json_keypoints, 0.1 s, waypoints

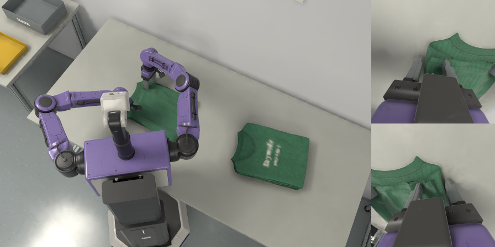R 607 -129 824, -11 8 -99, 78 -61 -13, 59. L 432 8 824, 10 -7 -99, 78 -61 12, 52. Base. Camera -557 -136 2582, 45 -8 -89, -16 -99 1
{"right": {"points": [619.5, -138.6, 943.4, 576.0, -104.6, 829.7, 637.6, -152.8, 819.2]}, "left": {"points": [420.2, 17.0, 942.9, 459.8, -13.7, 828.1, 403.5, 30.4, 819.5]}, "base": [0.0, 0.0, 0.000]}

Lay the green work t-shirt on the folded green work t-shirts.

{"right": {"points": [618.5, -138.1, 937.5, 576.0, -104.6, 823.4, 637.6, -152.8, 813.5]}, "left": {"points": [419.8, 15.2, 936.9, 459.4, -15.8, 822.1, 403.3, 28.5, 813.4]}, "base": [-0.1, 0.0, 0.001]}
